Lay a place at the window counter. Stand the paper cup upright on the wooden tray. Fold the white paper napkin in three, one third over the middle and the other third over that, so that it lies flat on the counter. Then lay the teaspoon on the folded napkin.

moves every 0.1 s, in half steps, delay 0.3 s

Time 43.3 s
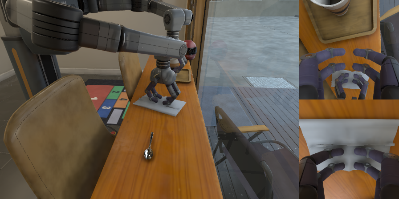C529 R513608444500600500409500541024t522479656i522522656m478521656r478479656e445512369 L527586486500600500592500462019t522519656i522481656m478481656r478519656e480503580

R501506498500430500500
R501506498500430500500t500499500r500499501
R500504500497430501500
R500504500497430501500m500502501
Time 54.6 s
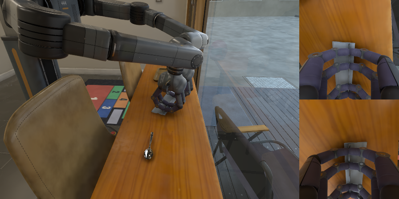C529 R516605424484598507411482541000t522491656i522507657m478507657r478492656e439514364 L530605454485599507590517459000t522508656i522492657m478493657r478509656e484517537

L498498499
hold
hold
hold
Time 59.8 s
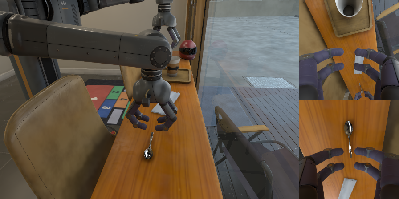C529 R500592374500600500401500516027t522478656i522523656m478523656r478477656e400506346 L516556489502600499591498458026t522522656i522477656m478477656r478522656e476491587

L500500500
hold
hold
hold
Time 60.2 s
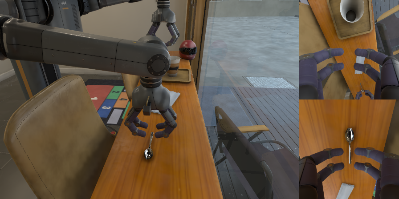C529 R500595371499600500401499511027t522478656i522523656m478523656r478477656e400506346 L516553492501600500591499458026t522522656i522477656m478477656r478522656e475490590

R499520504t500502499i500498499m500499499r500502499
R497542509t500505498i500494497m500494497r500506497
R495550509t500502499i500498499m500498499r500502499
R498544506t500504499i500494498m500494498r500506498
R497532501t500499502i500500502m500500502r500500502
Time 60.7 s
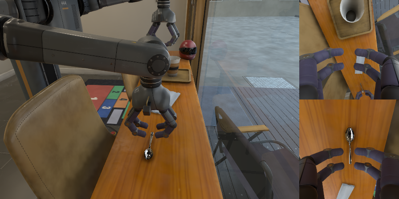C529 R500597371500600500401500511026t522478656i522523656m478522656r478477656e400507346 L516553492501600500591499458026t522522656i522477656m478477656r478522656e475490590

R498522499t500501500i500497500m500497500r500503500
R500510500t500499501i500502502m500502502r500498502
hold
R500500500t500499501
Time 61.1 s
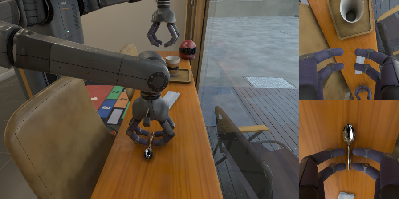C529 R499606372499600500401499511017t522482655i522518654m478518654r478482654e402508346 L516553492501600500591499458026t522522656i522477656m478477656r478522656e475490590

hold
Rt500504500i500496500m500496500r500504500
Rt500505500i500495500r500505500
Rt500505500i500495500m500495500r500505500
Rt500504500i500495500m500495500r500505500
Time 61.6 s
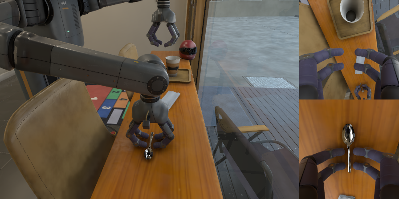C529 R499608372499600500401499511020t522481656i522519656m478519656r478481656e402509346 L516553492501600500591499458026t522522656i522477656m478477656r478522656e475490590

Rt500503500i500495500m500495500r500505500
Rt500503500i500495500m500495500r500505500
Rt500503500i500495500m500495500r500505500
Rt500499500i500499500m500500501r500501500
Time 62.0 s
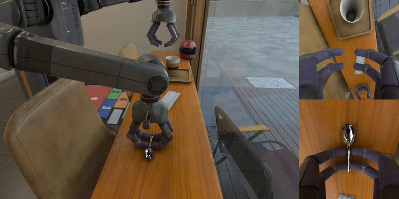C529 R499608372499600500401499511009t522486656i522514656m478514656r478486656e402509346 L516553492501600500591499458026t522522656i522477656m478477656r478522656e475490590

Rt500500499i500497498m500497498r500503498
R500502500t500502497i500495496m500494496r500506495
Rt500505497i500493496m500492495r500508495
R500502500
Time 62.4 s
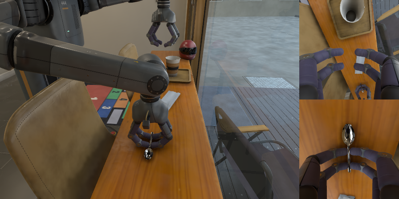C529 R499607372500600500401500511003t522488656i522511657m478511657r478489657e402509346 L516553492501600500591499458026t522522656i522477656m478477656r478522656e475490590

Rt500503498i500495497
hold
R500502500
hold
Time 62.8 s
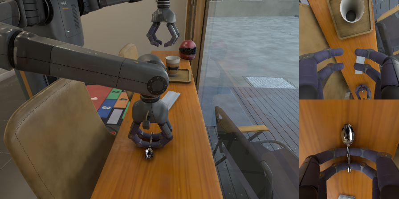C529 R499608372500600500401499511001t522489655i522509655m478511656r478489656e402509346 L516553492501600500591499458026t522522656i522477656m478477656r478522656e475490590

hold
hold
hold
hold
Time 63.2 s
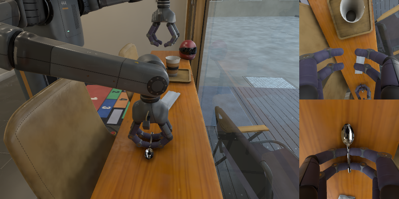C529 R499608372500600500401500511002t522489655i522509655m478511656r478489656e402509347 L516553492501600500591499458026t522522656i522477656m478477656r478522656e475490590

R500492500
R499478502
R502458505500504500500
R504444514500508500500
R512444540500510500500
R518454570500510500500
R525474589500510500500
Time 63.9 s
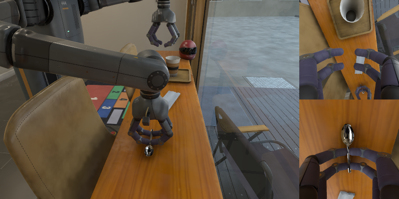C529 R499603373500600500401500513002t522489655i522509655m478511656r478489656e401508346 L516553492501600500591499458026t522522656i522477656m478477656r478522656e475490590

R528490596500510500500
R527498600500510500500e566496518
R528498598500510500500
R528496598500510500500
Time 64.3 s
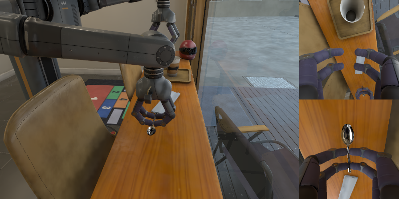C529 R503593386500600500402500520002t522489655i522509655m478511656r478489656e406507347 L516553492501600500591499458026t522522656i522477656m478477656r478522656e475490590

R528496598500510500500
R528496598501510498500
R528498598501510498500
R528498598500510500500t500503499i500496498m500492494r500508495
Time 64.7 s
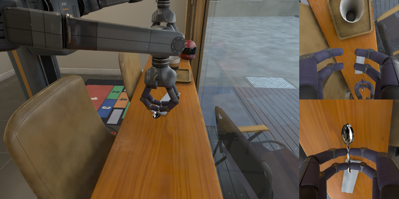C529 R509593408500600500404500528002t522489655i522509655m478511656r478489656e421507352 L516553492501600500591499458026t522522656i522477656m478477656r478522656e475491590

R527500596500510500500
R522508584501510498500
R518516565501510498500
R510522537
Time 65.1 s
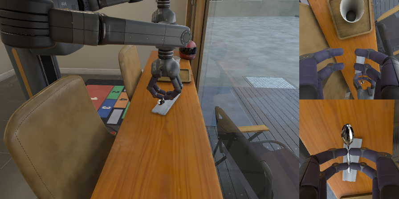C529 R515593429500600499406500535002t522489655i522509655m478511656r478489656e436508361 L516553492501600500591499458026t522522656i522477656m478477656r478522656e475491590

R505524516
R501516504
hold
hold
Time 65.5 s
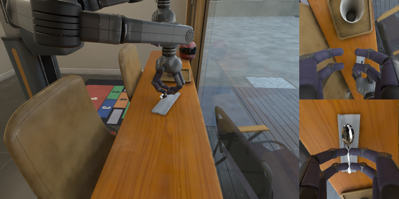C529 R519596444500600499409500541002t522489656i522509655m478511655r478489655e446510369 L516553492501600500591499458026t522522656i522477656m478477656r478522656e475491590

R500498500500502500500
hold
hold
R500514500
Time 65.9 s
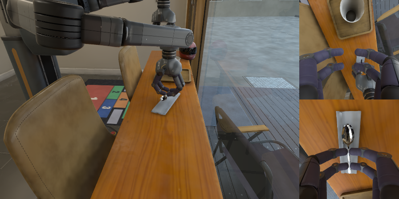C529 R519598444500600500409501541002t522489656i522509655m478511655r478489655e446511370 L516553492501600500591499458026t522522656i522477656m478477656r478522656e475491590

R500526500e501504503
R501532498e504506506
R503530499e501508503
R500524500e501510503
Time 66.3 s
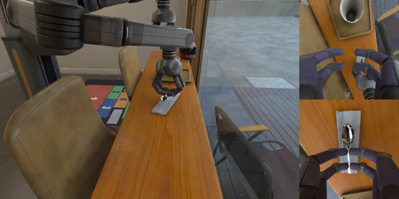C529 R519599444500600500409501542002t522489656i522509655m478511655r478489655e447512370 L516553492501600500591499458026t522522656i522477656m478477656r478522656e475491590

R500512500e500500500
hold
R500502500
R500500500
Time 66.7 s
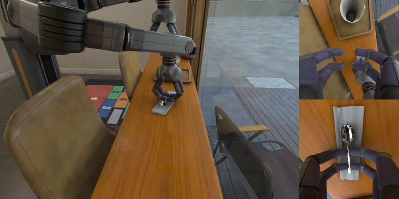C529 R520605444500600499409500542002t522489656i522509655m478511655r478489655e447513371 L516553492501600500591499458026t522522656i522477656m478477656r478522656e475490590

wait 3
Rt500501499i500498499m500496498r500504498
Rt500499500i500499500m500499500r500501500
Rt500498500i500501500m500501500r500499500
Rt500497500i500503500m500503500r500497500
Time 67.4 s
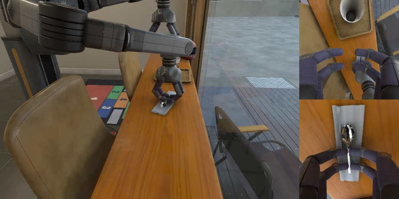C529 R520606444500600500409500542002t522489656i522509655m478511655r478489655e447513371 L516553492501600500591499458026t522522656i522477656m478477656r478522656e475490590

Rt500497500i500504500m500505500r500495500
Rt500493500i500510500m500509500r500491500
hold
Rm500505501
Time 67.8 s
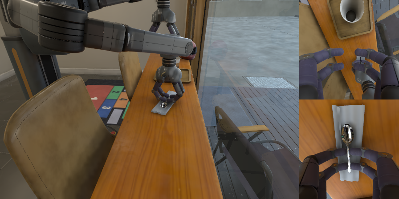C529 R520606444500600500409500542006t522486656i522511656m478512655r478488656e447513371 L516553492501600500591499458026t522522656i522477656m478477656r478522656e475490590

hold
hold
R500494500
R500482500
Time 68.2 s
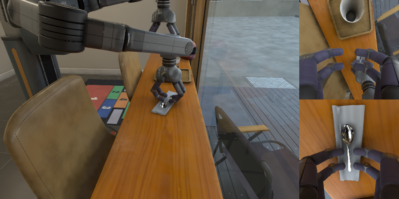C529 R520606444500600500409500542022t522479656i522520656m478520656r478480656e447513371 L516553492501600500591499458026t522522656i522477656m478477656r478522656e475490590

R500466500
R498450499
R496434501
R495420502
R493410502
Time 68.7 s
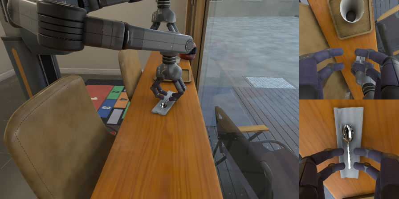C529 R520602444501600500409501542022t522479656i522520656m478520656r478480656e447512371 L516553492501600500591499458026t522522656i522477656m478477656r478522656e475490590

R487410500
R485410501
R484410503
R484416503
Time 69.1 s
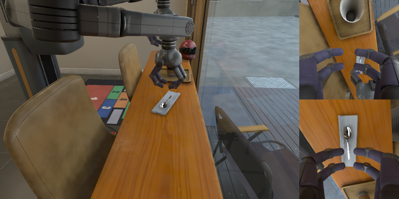C529 R519585444501600500409501542022t522479656i522520656m478520656r478480656e445506368 L516553492501600500591499458026t522522656i522477656m478477656r478522656e475490590

R485430501
R489446501e496476499
R494462500
R496478501
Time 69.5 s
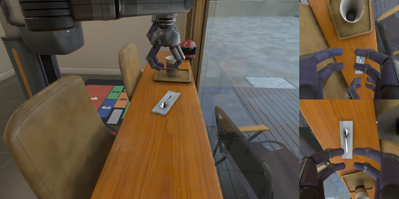C529 R515566445501600500409501542022t522479656i522520656m478520656r478480656e443500367 L516553492501600500591499458026t522522656i522477656m478477656r478522656e475490590

R497492501
hold
hold
hold
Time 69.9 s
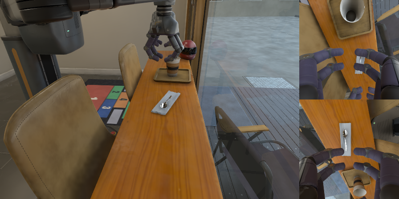C529 R513557445500600500409501542022t522479656i522520656m478520656r478480656e442497366 L516553492501600500591499458026t522522656i522477656m478477656r478522656e475490590

hold
hold
hold
hold
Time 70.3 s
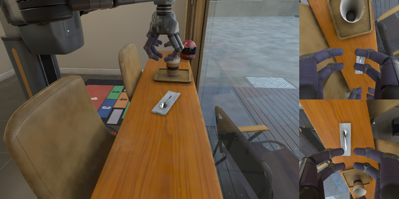C529 R513557445500600500409500542022t522479656i522520656m478520656r478480656e442496366 L516553492501600500591499458026t522522656i522477656m478477656r478522656e475490590

hold
hold
hold
hold
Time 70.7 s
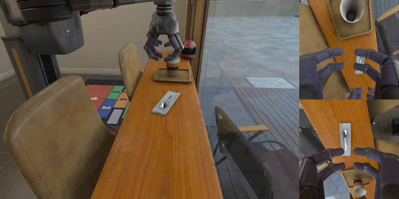C529 R513557445500600500409500542022t522479656i522520656m478520656r478480656e442496366 L516553492501600500591499458026t522522656i522477656m478477656r478522656e475490590

done
